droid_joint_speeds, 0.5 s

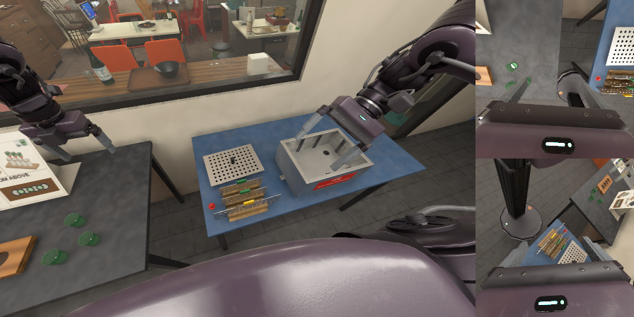R joints 20 104 -2 121 -82 60 163, 320 -273 417, -16 65 -75, 61 66 44, 110. L joints 141 41 -144 92 -73 35 128, 514 329 362, 0 0 -100, 0 -100 0, 110. Torso joints 777. Base. Camera 126 -19 720, 58 -15 -80, -24 -97 0

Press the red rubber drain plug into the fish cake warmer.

[0.58, -0.74, -0.71, -0.11, 0.06, -0.14, -0.25, 0.00, 0.00, 0.00, 0.00, 0.00, 0.00, 0.00, 0.00, 0.00, 0.000, 0.000, 0.000, 0.000]
